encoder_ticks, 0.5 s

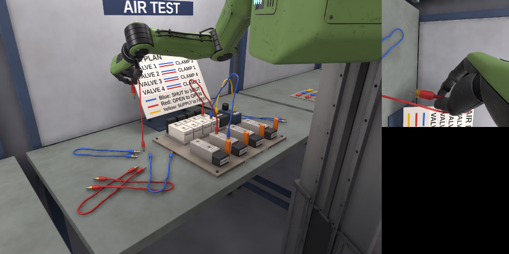R joints -11 57 125 -102 23, 360 -502 1159, -32 -68 -66, 92 -39 -5, 0, tips 20 38 125, 21 56 126, 6 33 91, -12 45 113. Torso joints 919. Base. Camera 303 397 1361, -15 -91 -39, -99 16 0
1926,2702,3471,889,2308,0,20,38,125,21,56,126,6,33,91,-12,45,113,919,0,0,2048

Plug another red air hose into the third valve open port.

1873,2719,3441,886,2380,0,20,41,124,21,54,125,6,33,91,-11,43,113,919,0,0,2048
